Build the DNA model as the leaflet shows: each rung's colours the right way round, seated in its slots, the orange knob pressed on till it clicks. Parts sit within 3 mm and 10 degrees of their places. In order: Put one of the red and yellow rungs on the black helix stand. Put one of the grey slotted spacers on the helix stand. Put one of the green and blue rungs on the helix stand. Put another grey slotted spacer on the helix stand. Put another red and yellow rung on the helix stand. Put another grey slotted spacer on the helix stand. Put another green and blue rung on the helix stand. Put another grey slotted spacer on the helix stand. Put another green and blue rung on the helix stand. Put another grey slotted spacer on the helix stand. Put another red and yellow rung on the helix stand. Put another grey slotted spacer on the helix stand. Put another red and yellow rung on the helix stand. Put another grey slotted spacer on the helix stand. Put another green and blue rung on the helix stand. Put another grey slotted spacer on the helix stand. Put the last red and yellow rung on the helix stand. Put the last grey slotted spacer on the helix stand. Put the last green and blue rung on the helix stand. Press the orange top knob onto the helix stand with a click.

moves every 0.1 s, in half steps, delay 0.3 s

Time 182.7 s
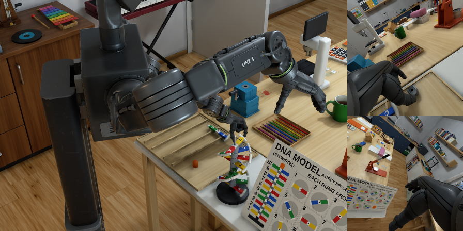C536 R565664485500600500598500518081t513490603i518589604m503589605r489590602l476588586e489617426 L553802632514597481420500440028t512489605i513433606m505464562r492467555l482468550e462723634

L497524497t500495500i500507500
L499514499t500495500i500507500
Lt500495500i500507500
Lt500495500i500507500
Lt500496499i500505499
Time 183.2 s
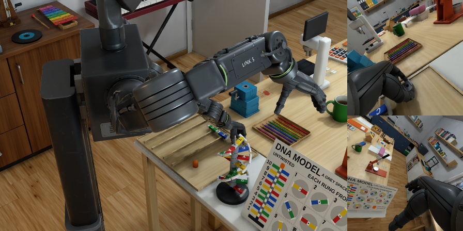C536 R565664485500600500598500518081t513490603i518589604m503589605r489590602l476588586e489617426 L553809631514597481420500440016t512481605i513441606m505464562r492467555l482468550e465725629

L497496500500502500500t501491498i502509497m500500499r500499498l500499499
L499476499500506500500t501487496i502513495m500500497r500500497l501500498
L498450496500516500500l501500498e488468544
L497426483500536500500m500500497r500500498l501500498e489446567
L493414466500556500500m500500497r500500498l501500498e498426581
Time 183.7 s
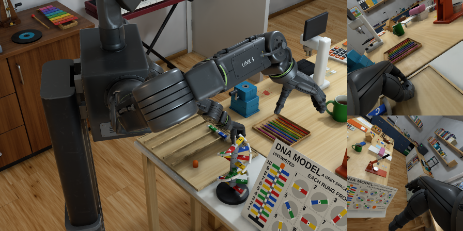C536 R565664485500600500598500518081t513490603i518589604m503589605r489590602l476588586e489617426 L553809631514597481419500441012t512479605i513446606m505464561r492466554l482467549e465725629

L490412449500570500500r500500498l500500498e508414582
L487414438499578501500
L483416431499580501500m500500497r500500498l500500498
L483416428499580501500
L480416428499580501500
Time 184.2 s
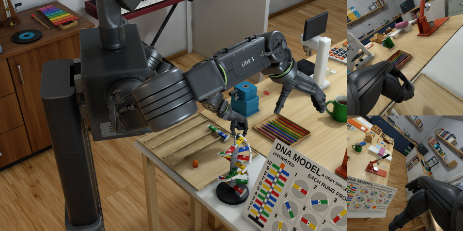C536 R565664485500600500598500518081t513490603i518589604m503589605r489590602l476588586e489617426 L553797627509597479407501463011t513479604i513446605m505463557r492466551l483467546e464716641

L481416430499580501500m500499498r500499498l500499499
L481416430499582501500
L484416427497582500500
L484414424496584502500
L484412421496584502500
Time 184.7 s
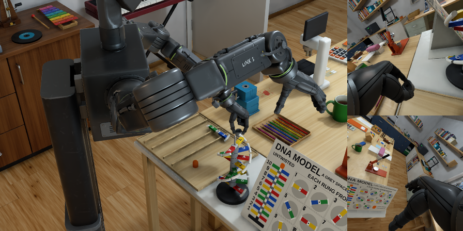C536 R565664485500600500598500518081t513490603i518589604m503589605r489590602l476588586e489617426 L549779612495597478403500522012t513479604i513446605m506463553r492466548l482467544e471697651

L485412420497584500500
L485412420497582500500
L485414420499582501500
L485416420499582501500
L484416418499582501500e574482463
